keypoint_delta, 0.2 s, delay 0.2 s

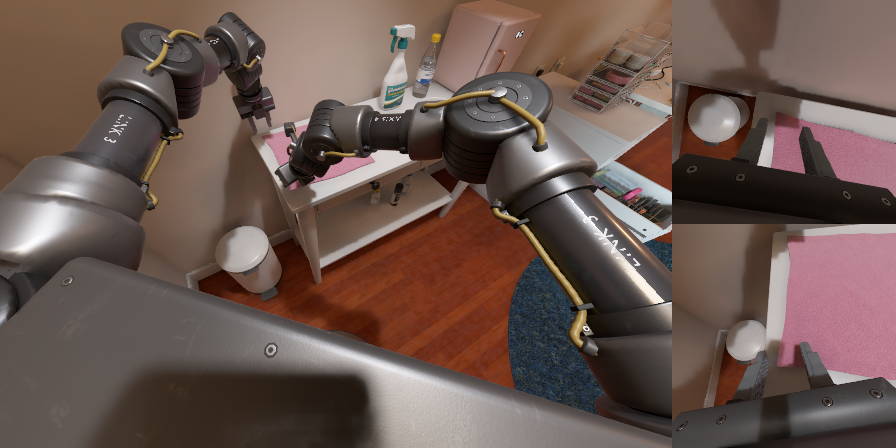R -128 464 475, -39 77 51, 76 -5 65, 42. L -258 461 717, -9 95 30, 89 -6 46, 42. Camera 1321, 0 83 55, 100 0 0

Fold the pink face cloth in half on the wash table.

R497505499501500505502498503 L500504501500499500500499500
